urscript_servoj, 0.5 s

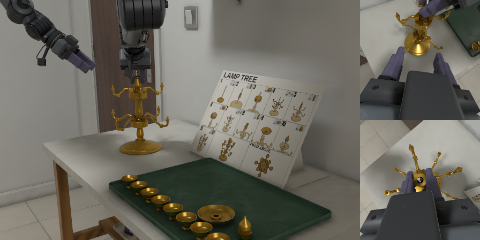R joints 7 -4 -53 76 4 -42 5, 418 184 247, 47 48 -74, 71 -70 0, 24. L joints -3 80 -60 109 5 10 41, 315 313 289, 47 -60 -64, -79 -62 0, 60. Torso joints 760. Base. Camera -497 -855 450, 71 66 -25, 67 -74 -2
servoj([0.1267, -0.0745, -0.9336, 1.3291, 0.0709, -0.7348, 0.0935]) # right
rq_move(189) # right
servoj([-0.0608, 1.3940, -1.0416, 1.8951, 0.0862, 0.1803, 0.7239]) # left
rq_move(92) # left
set_torso([0.760])
set_base([0.000, 0.000, 0.0000])

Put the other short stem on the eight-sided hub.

servoj([0.1271, -0.0761, -0.9334, 1.3201, 0.0711, -0.7270, 0.0933]) # right
rq_move(254) # right
set_base([0.000, 0.000, -0.0001])
